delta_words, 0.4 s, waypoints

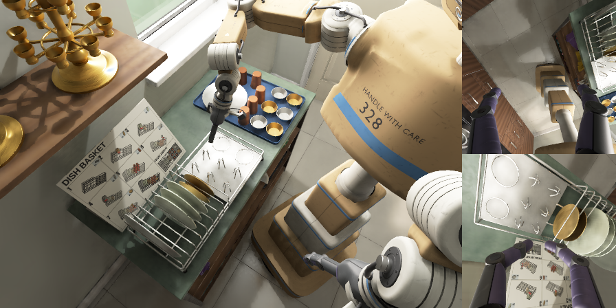R -60 763 550, -23 96 -16, -17 -20 -97, 19, tips 0 -18 146, 0 18 146. L 188 510 30, 0 100 0, -55 0 84, 126, tips 0 75 146, 0 -74 147. Base. Camera 1848, 1 85 53, 100 -1 0

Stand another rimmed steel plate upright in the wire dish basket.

R right 31 down 51 away 133 tipaway 16 ccw 10 tipright 3t500500500i500499500 L right 0 tipaway 0 B500500500
